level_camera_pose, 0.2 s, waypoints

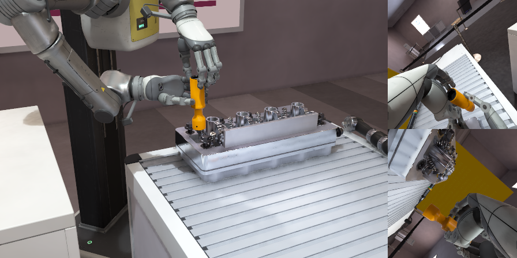R 6 355 1019, 73 -2 -69, 69 1 73, 29, tips 15 27 134, 25 72 135, 6 72 135, -11 72 131. L 3 301 1016, 4 100 0, -54 2 84, 50, tips 13 -18 134, 25 -84 135, 6 -84 135, -11 -85 131. Camera 612, 0 39 92, 100 1 0
R501589505573498431569501573029t500500500i500500500m500500500r500500500 L501575504504600500446502584050t500500500i500500500m500500500r500500500

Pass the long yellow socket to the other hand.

R501589505573498431569501573014t501536486i498480493m500488495r500495498 L501577504504600500446502584032t502490500i500511500m500511500r500511500
